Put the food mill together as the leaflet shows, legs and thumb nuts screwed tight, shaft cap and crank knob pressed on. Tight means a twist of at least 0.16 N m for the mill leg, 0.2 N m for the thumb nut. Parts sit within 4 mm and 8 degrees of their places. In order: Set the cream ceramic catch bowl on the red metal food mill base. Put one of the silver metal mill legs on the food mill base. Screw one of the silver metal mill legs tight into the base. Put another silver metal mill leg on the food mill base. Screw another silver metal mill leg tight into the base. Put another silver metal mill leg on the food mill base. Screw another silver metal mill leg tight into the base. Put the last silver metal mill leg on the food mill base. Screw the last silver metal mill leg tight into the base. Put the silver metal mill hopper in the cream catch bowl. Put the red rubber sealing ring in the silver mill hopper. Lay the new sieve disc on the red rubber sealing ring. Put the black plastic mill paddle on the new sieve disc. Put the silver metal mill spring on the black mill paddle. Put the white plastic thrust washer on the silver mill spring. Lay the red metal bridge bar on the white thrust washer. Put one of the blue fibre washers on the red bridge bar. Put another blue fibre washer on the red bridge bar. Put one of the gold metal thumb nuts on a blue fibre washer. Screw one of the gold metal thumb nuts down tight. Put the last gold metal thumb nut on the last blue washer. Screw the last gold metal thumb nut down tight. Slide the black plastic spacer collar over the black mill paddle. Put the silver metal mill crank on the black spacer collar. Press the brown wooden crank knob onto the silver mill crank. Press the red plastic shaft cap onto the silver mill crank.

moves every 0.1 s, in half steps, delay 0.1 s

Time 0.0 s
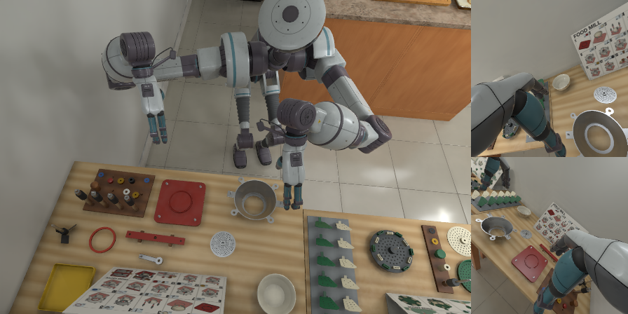C560 R442698395500600500515500401119t521487652i530630654m506630655e383725477 L548709342501600500484500599119t521514652i530370654m506370654e636716399

hold
R500498500 L500498500
R500490500e500492500 L499490502e501488503
R499480502e500484500 L499480502e500478504
R499470502e500474500 L499468502e498470506
R499464504e499466502 L499464502e495468507
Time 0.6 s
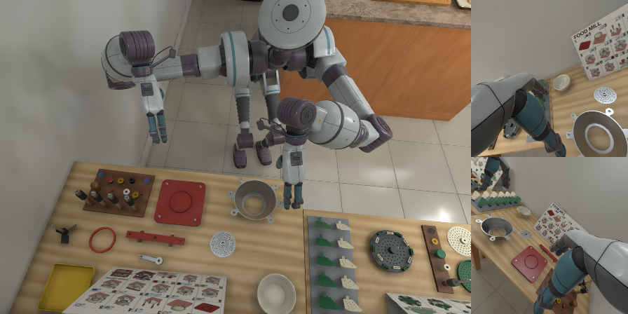C560 R442695395500600500515499401119t521487652i530630654m506630655e383721477 L548706342501600500484500599119t521514652i530370654m506370654e636712400

R499456502e499456504 L500454500e495460509
R500448500e499448504 L500446500498500499500e493456508
R500442500498500499500e499442502 L500440500e491454507
R500444500e499444504 L500444500e493454508
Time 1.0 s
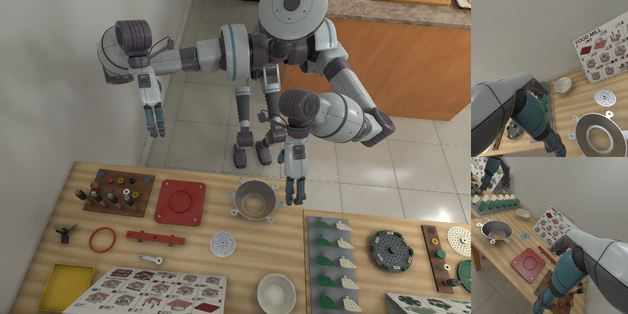C560 R442685395500600500515500401119t521487652i530630654m506630655e383711478 L548696343501600499484501599119t521514652i530370654m506370654e635704401

R500448500e499446504 L500448500e495454509
R500454500e499450504 L500454500e495458507
R500452500e499450504 L500454500e493460506
R500454500e499450504 L500454500e495460507
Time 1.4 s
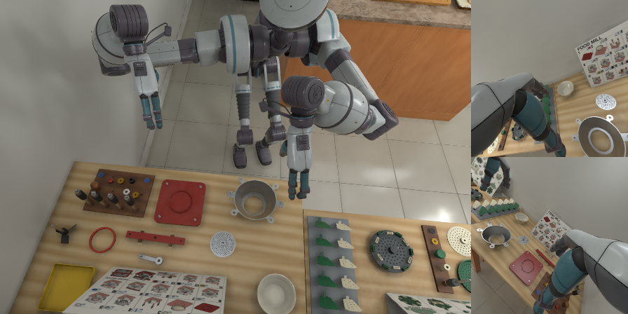C560 R442675395501600499515499401119t521487652i530630654m506630655e383701478 L548685343501600499484501599119t521514652i530370654m506370654e633695403

R500450500e499448504 L500450500e495456507
R499450502e499448504 L500450500e495454507
R499450502e499448504 L500448500e495454507
R499450502e500448504 L500448500e493456506
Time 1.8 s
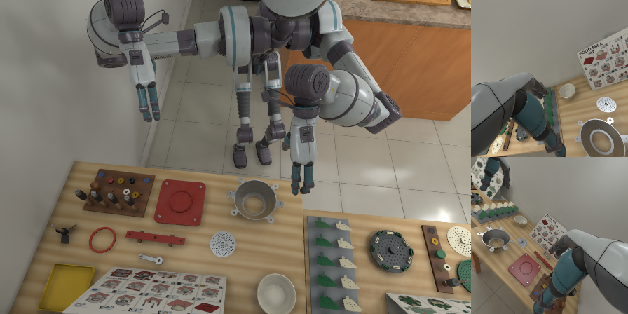C560 R442665396501600499516499401119t521487652i530630654m506630655e383690479 L548675343501600499484501599119t521514652i530370654m506370654e632685404

R500454500e500450504 L500452500e495458507
R500452500e500450506 L500452500e495458507
R500454500e500452506 L500454500e495460507
R500456500e500454506 L499454502e493462506
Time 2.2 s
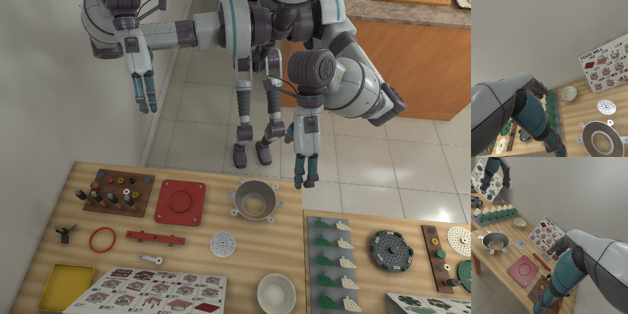C560 R442655396501600499516499401119t521487652i530630654m506630655e383680480 L548665343501600499484501599119t521514652i530370654m506370654e631677405

R499460502e500458506 L499460502e495466507
R499460502e499458508 L499462502498500499500e495466507
R500464500e499462508 L500464500e496466509
R500456500e498454510 L500454500e494460510
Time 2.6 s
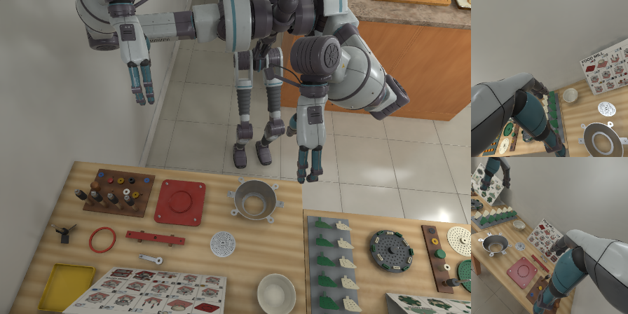C560 R442647396501600499516499401119t521487652i530630654m506630655e383671482 L548657343501600499484502599119t521514652i530370654m506370654e630670406

R499454502497500501500e498450512 L500452500e493458512
R499450502e499444514 L499450502e492456514
R501454503e499446514 L499454502e494456515
R501454503e498444516 L500454500e492456516
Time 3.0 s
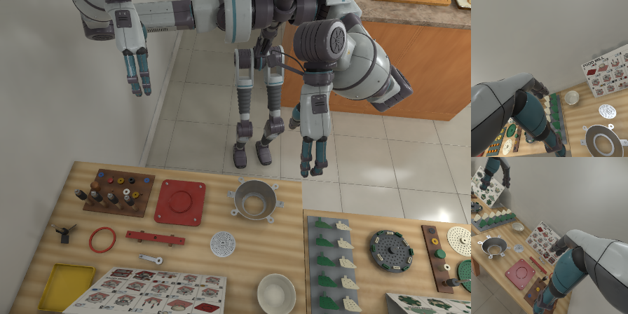C560 R442638396500600498516498401119t521487652i530630654m506630655e382660484 L548648343501600498484502599119t521514652i530370654m506370654e628661409

R500460500e497446518 L500458500e491460518
R498458499e496442520 L500458500e490460520
R500460500e498440523 L500462500e489462522
R501468498501500498500e497442525 L501472498e489470524
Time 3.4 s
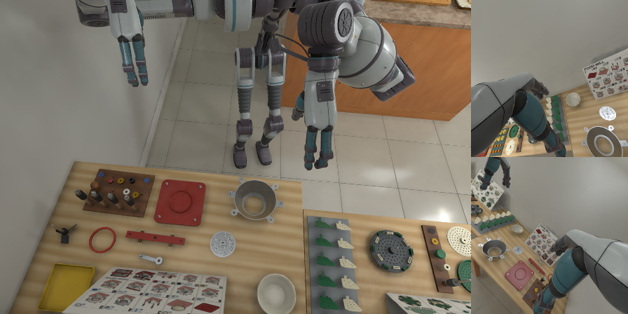C560 R442629396500600498516498401119t521487652i530630654m506630655e382648488 L548639343501600499484502599119t521514652i530370654m506370654e626653413

R501476496e496446526 L501478498e490474526
R500488496500502500500e496460520 L501492496502500501500e490490520
R500500496502502501500e498478510 L500506494e489506511
R500506496 L500512494e491516501
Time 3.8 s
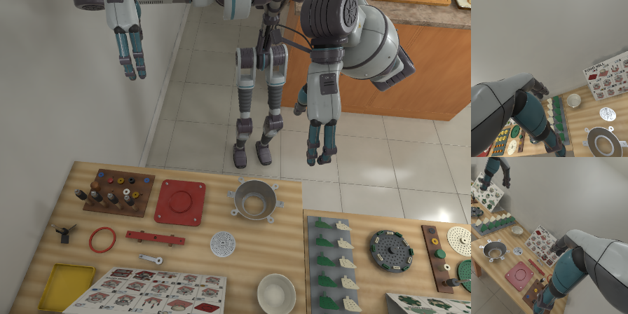C560 R442625396500600499515499401119t521487652i530630654m506630655e381639492 L548635343501600499485501599119t521514652i530370654m506370654e624650417

L500502496
hold
hold
R500496504
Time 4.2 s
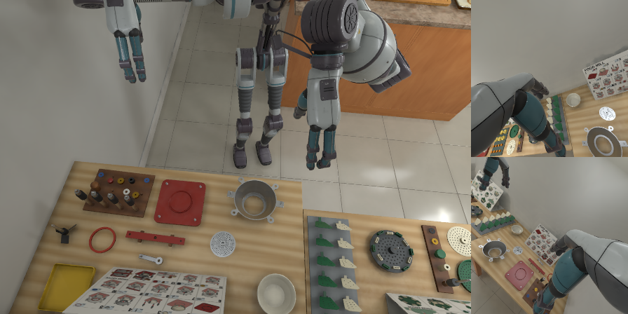C560 R442626394500600500515500401119t521487652i530630654m506630655e381639492 L548637342501600500484500599119t521514652i530370654m506370654e623651417

R505494498499500502500
R521488480500500506500
R540478464498502510500
R560466450499504513500
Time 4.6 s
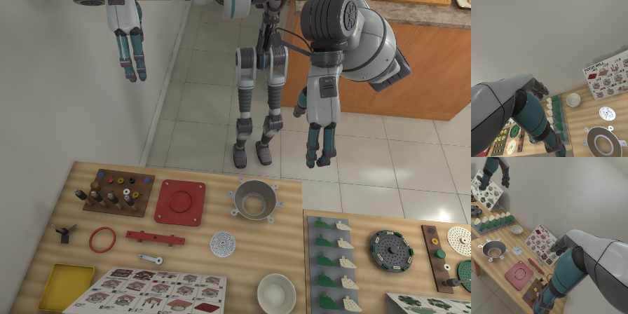C560 R444624393498600500515500401119t521486652i530630654m506630655e382629493 L548637342501600500484501599119t521514652i530370654m506370654e623651417

R573460445500504517500
R578456438499504519500
R578458436497504518500
R577460435496504516500
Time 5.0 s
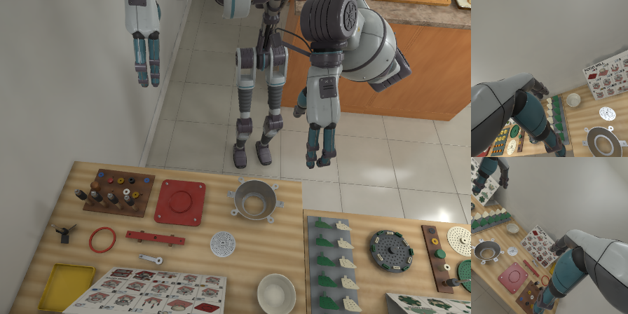C560 R457617382486599501511503401119t521486652i530630654m506630655e394595488 L548637342501600500484501599119t521514652i530370654m506370654e623651417

R571464438496504516500e578392453
R559470448497502514500
R546476460498502510500
R529480475498502506500
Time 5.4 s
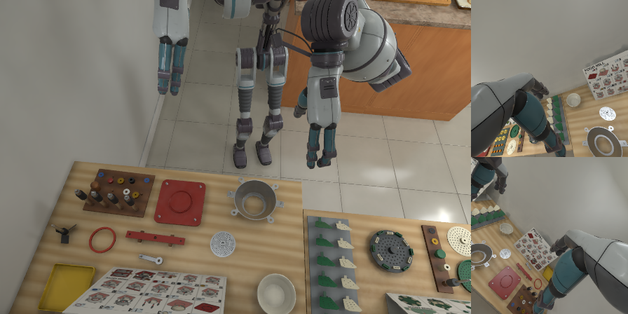C560 R470610370475597501509503400119t521486652i530630654m506630655e408576480 L548637342501600500484500599119t521514652i530370654m506370654e623651416

R516488487499502504500
R506494496
hold
hold
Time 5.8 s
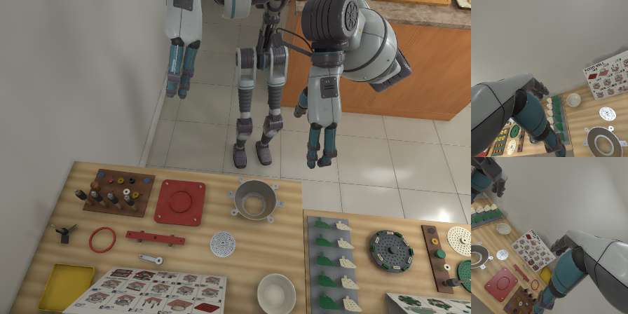C560 R473607367473596501507503400119t521486652i530630654m506630655e412573478 L548637342501600499484501599119t521514652i530370654m506370654e623651417

hold
hold
Lt500502500i500497499m500499500
Lt500510496i500488494m500493496
Lt499519490i500478486m500483489
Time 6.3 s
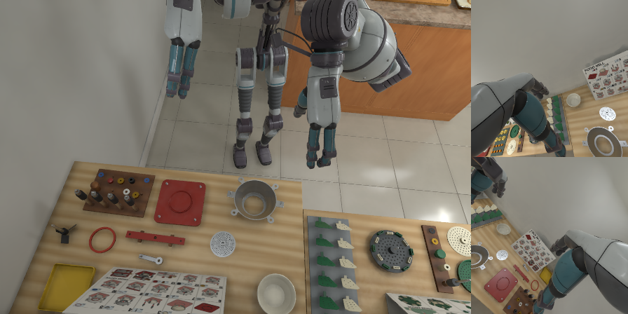C560 R473608367473596500508502400119t521486652i530630654m506630655e412573478 L548637342501600500484501599119t521515651i530369653m506369654e623651417

Lt501524484i500475480m500479486
Lt503522483m500480485
Lt501513488m500489490
Lt496506494i500495495m500491491
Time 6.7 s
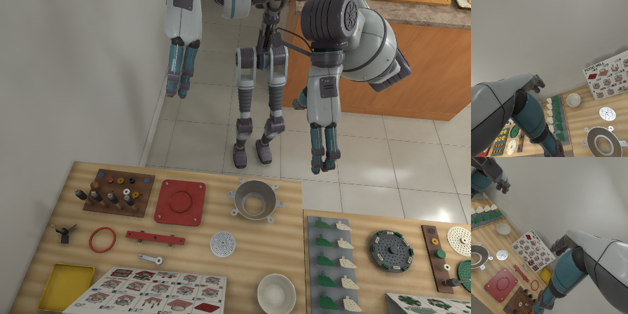C560 R473608367473596500508502400119t521486652i530630654m506630655e412573478 L548637342501600499484501599119t523541634i530344634m506346638e623651417

Lt498502497
hold
Lt501500499m500499499 B501499500
B504495500
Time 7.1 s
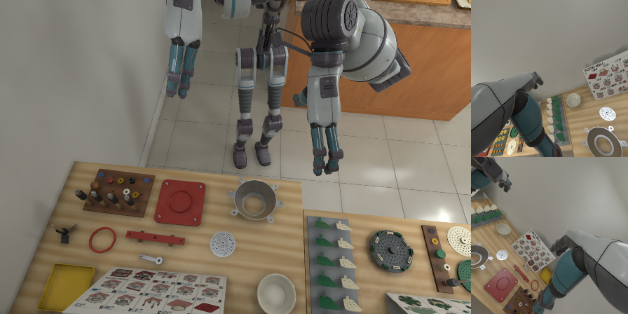C560 R473608367473596500508502400119t521486652i530630654m506630655e411573478 L548637342501600499484501599119t521545630i530340631m506340632e623651416

B508489500
B513483500
B517478501
B521474501
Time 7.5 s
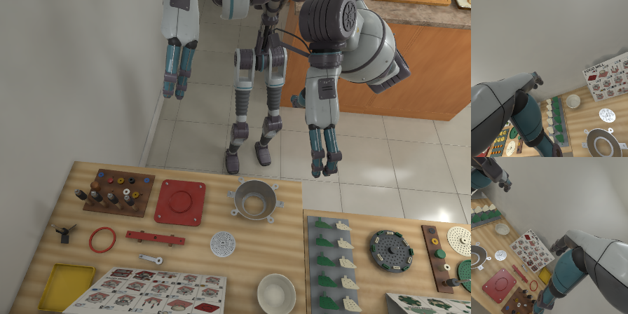C560 R470607364472596500508502400119t521486652i530630654m506630655e406573473 L545636339501600499484501599119t521545630i530340631m506340631e618651411

B524470501
B527467501
B529464501
B530462501
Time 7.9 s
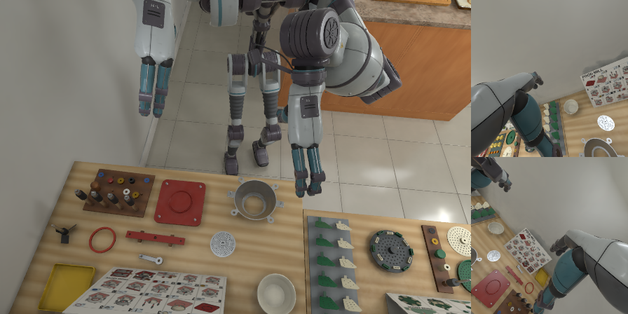C560 R459607351473596500508502400119t521486652i530630654m506630655e396573460 L535636326501600499484501599119t521545630i530340631m506340631e607651399

B531460501
B531460501
B531460501
B530461501
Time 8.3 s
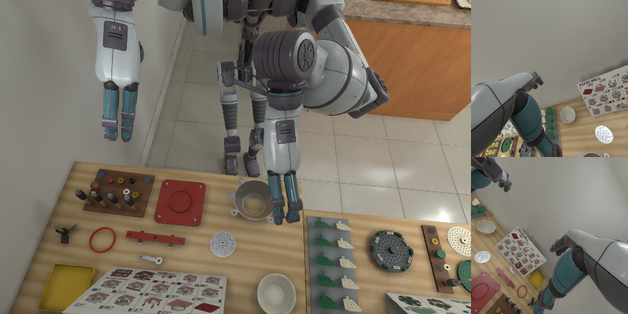C560 R446608336473596500508502400119t521486652i530630654m506630655e382573445 L521637311501600499484501599119t521545630i530340631m506340631e594651384

B529463501
B526467500
B523471500
B520474501
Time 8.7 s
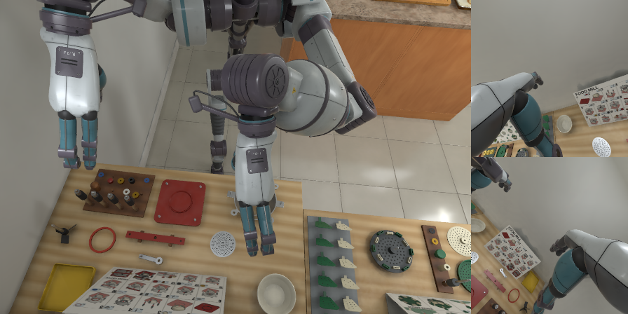C560 R433608322473596500508502400119t521486652i530630654m506630655e370573432 L509637298501600500484501599119t521545630i530340631m506340631e582651372

B517478501
B513484500
B509490500
B504495500
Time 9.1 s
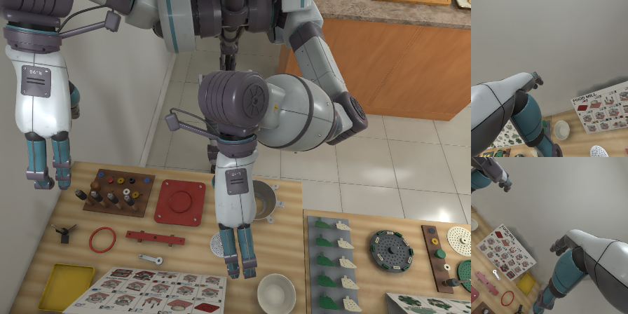C560 R426608314473596500508503400119t521486652i530630654m506630655e364573425 L502637290501600500484501599119t521545630i530340631m506340631e576651365

hold
hold
hold
hold
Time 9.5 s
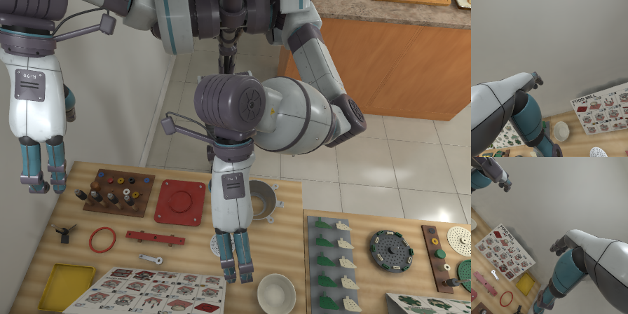C560 R427607314473596500508502400119t521486652i530630654m506630655e364573425 L502636290501600499483501599119t521545630i530340631m506340631e576651365

hold
hold
hold
hold
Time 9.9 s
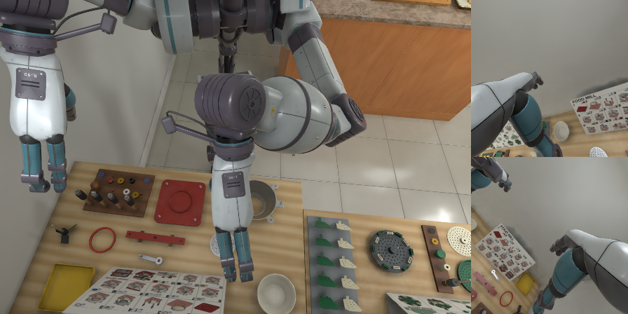C560 R426608314473596500508502400119t521486652i530630654m506630655e364573424 L502637289501600500484501599119t521545630i530340631m506340631e576651365

hold
hold
L509524488t500497502i500503503m500503503e526496504
L520550476500502500500t500494504i500506505m500505505e554490510
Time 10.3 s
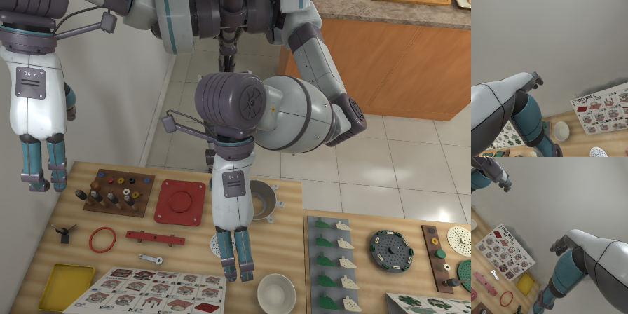C560 R427607314473596500508502400119t521486652i530630654m506630655e364573425 L502637290501600499484501599119t521545630i530340631m506340632e577651365

L535576466i500506505m500505505e577488517
L542586465501504503500t500495505i500505505m500505505e584484522
L545596468501504503500t500497505i500504504m500505504e577500523
L546600471t500497504m500504503e560530521
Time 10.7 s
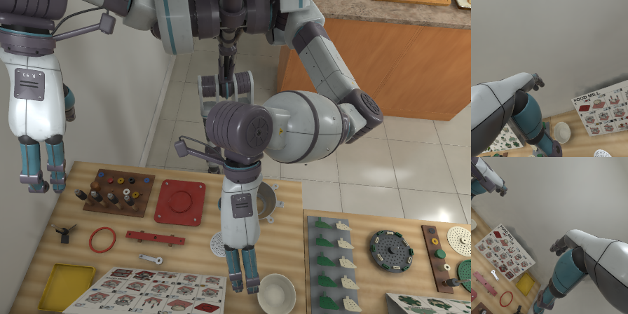C560 R426608314473596500508502400119t521486652i530630654m506630655e364573424 L508652283502600500486500599119t521538635i530347637m506346638e592648368

L541602473499504502500t500498502i500502501m500502501e546552520
L540606475499504502500t500494503i500506503m500503501e540562520
L539604477499504502500t500499502i500501501m500500501e537562521
L543604478t500498501i500502501m500501501e530572522
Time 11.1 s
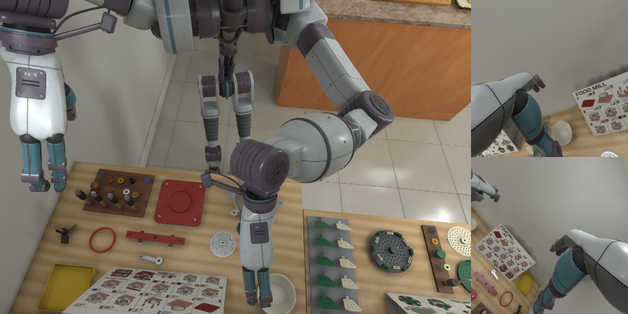C560 R426608314473596500508502400119t521486652i530630654m506630655e364573425 L517672278501600500488500599119t521534639i530352640m506350640e600659372

L542604480499504502500t500494503i500504502m500503501e525574523
L541604482t500502499i500499500m500501500e525566525
L539604483500504500500t500503499i500497499m500499500e527556525
L539604483e525552525
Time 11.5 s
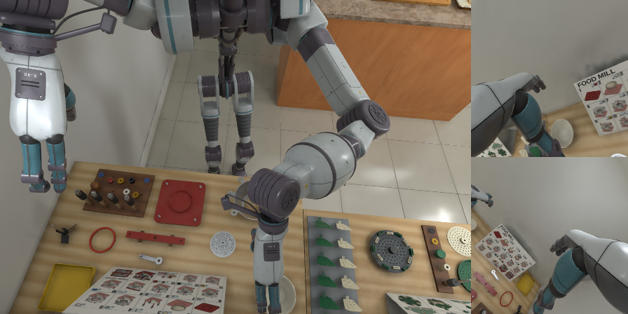C560 R427607314473596500508502400119t521486652i530630654m506630655e364573425 L525693274501600500490500600119t521532641i530353641m506351641e605672377

L539606483500504500500e525552525
L539604483e522548526
L540602481499504502500e518546526
L541604482e514544525
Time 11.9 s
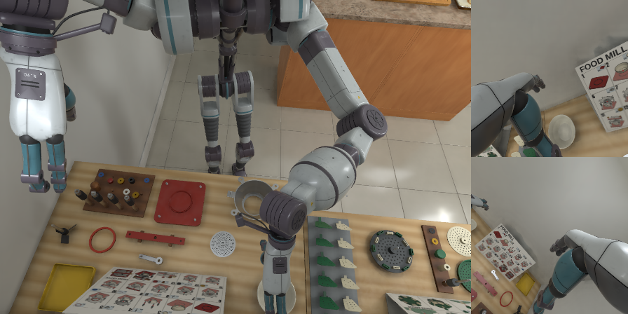C560 R426608314473596500508502400119t521486652i530630654m506630655e364573425 L533714270501600500493500600119t521535640i530350640m506350641e609682382

L539604483499504502500e510544523
L535600481e507540520
L531586480
L526570482498502499500
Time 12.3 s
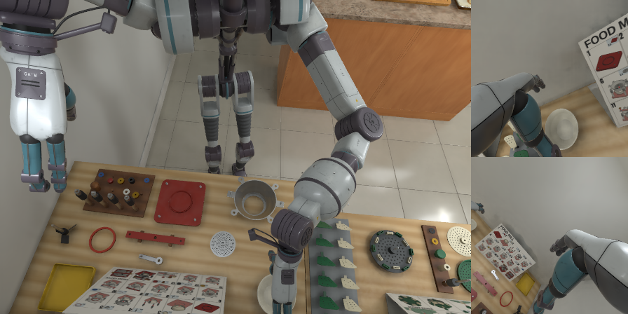C560 R427607314473596500508502400119t521486652i530630654m506630655e364573424 L540734267500600501495499600119t521535640i530350640m506350641e610690385

L518548488
L512530492
hold
hold
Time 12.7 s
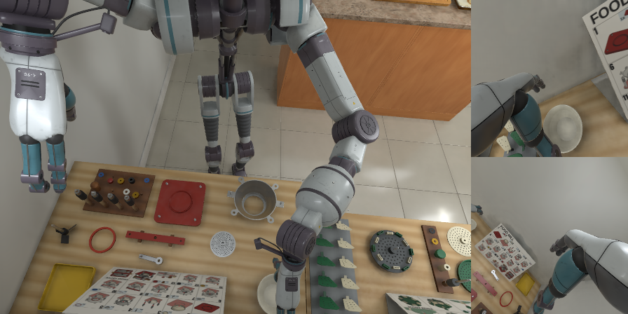C560 R426607314473596500508502400119t521486652i530630654m506630655e364573425 L544743264500600500496500600119t521535640i530350640m506350641e609692386

hold
hold
hold
L502522501
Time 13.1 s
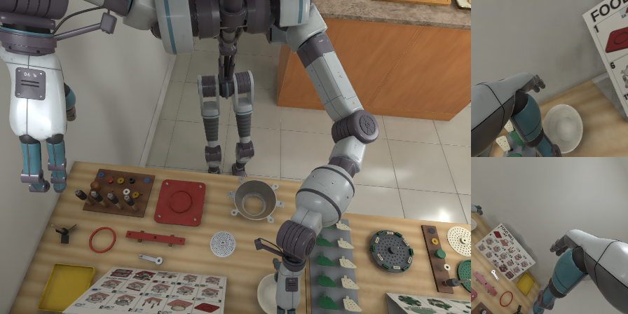C560 R426608314473596500508502400119t521486652i530630654m506630655e364573424 L544743264500600500496500600119t521535640i530350640m506350641e609692386

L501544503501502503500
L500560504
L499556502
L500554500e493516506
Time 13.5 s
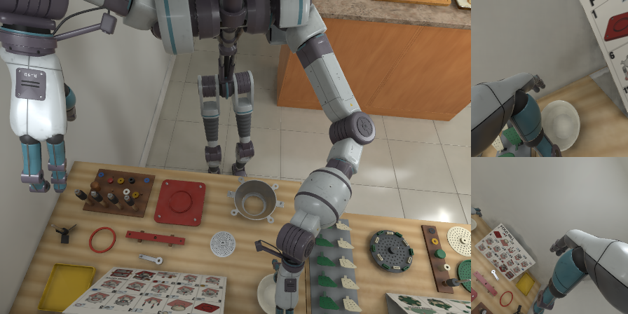C560 R427608314473596500508502400119t521486652i530630654m506630655e364573424 L544753265499600501497499600119t521535640i530350640m506350641e608697388

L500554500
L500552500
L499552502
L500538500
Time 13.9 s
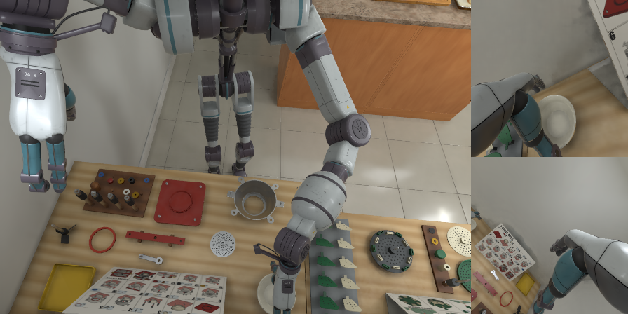C560 R426608314473596500508502400119t521486652i530630654m506630655e364573424 L544764265499600501497499600119t521535640i530350640m506350641e606701389

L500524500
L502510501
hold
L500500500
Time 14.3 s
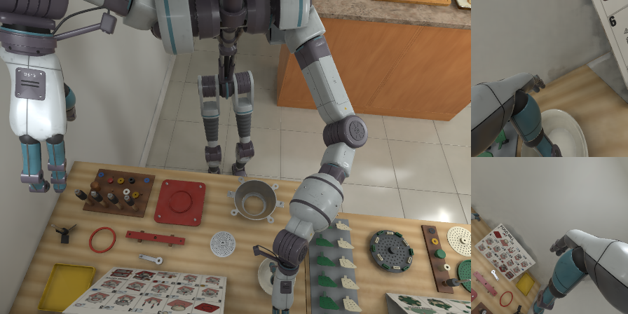C560 R426607314473596500508502400119t521486652i530630654m506630655e364573424 L544767265499600500497500600119t521535640i530350640m506350641e605702389

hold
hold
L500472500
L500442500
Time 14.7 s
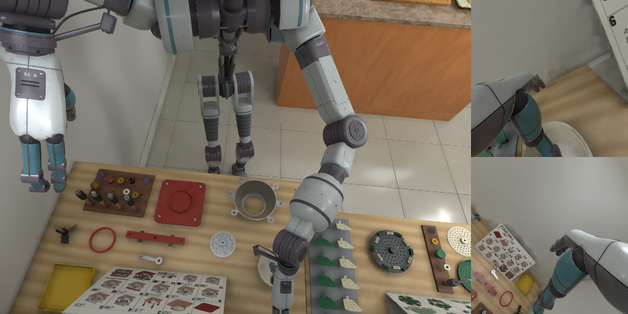C560 R426608314473596500508502400119t521486652i530630654m506630655e364573424 L544766265499600501497499600119t521535640i530350640m506350641e605702389

L501410503e524460492
L502408516500504500500
L505424549500516500500
L508454585502528501500
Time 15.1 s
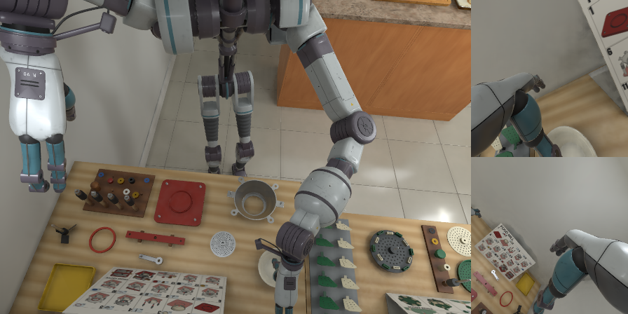C560 R426607314473596500508502400119t521486652i530630654m506630655e364573425 L544748268500600499501501600119t521535640i530350640m506349641e613695390

L511476594502532501500
L509480581502528501500e567490543
L505486558502520501500
L503490537502514501500
